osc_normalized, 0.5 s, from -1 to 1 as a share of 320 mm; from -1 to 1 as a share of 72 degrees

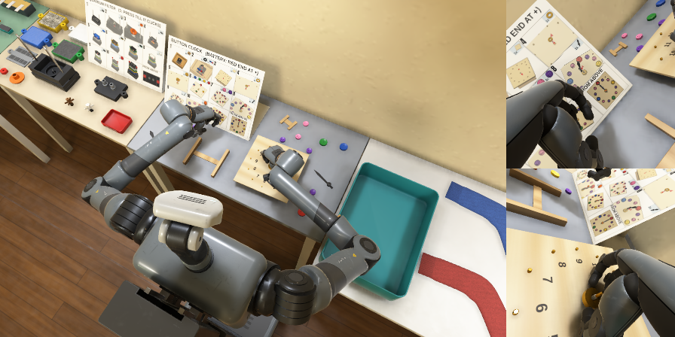R 524 53 43, -1 -2 -100, 60 80 -2, 18, tips 17 22 108, 26 70 109, 6 44 74, -13 40 67. L 529 330 109, 0 0 -100, -96 27 0, 12, tips 17 -27 107, 26 -66 109, 6 -44 75, -13 -40 67. Base. Camera -41 -221 1283, 38 24 -89, 48 -88 -4

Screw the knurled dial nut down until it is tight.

[-0.002, 0.011, 0.003, 0.001, 0.000, 0.657, 0.62, 0.000, 0.000, 0.000, 0.000, 0.000, 0.000, 0.000, 0.000, 0.000, 0.000, 0.000, 0.000, 0.000, 0.000, 0.000, 0.000, 0.000, 0.000, 0.75, 0.000, 0.000, 0.000, 0.000, 0.000, 0.000, 0.000, 0.000, 0.000, 0.000, 0.000, 0.000, 0.000, 0.000, 0.000]
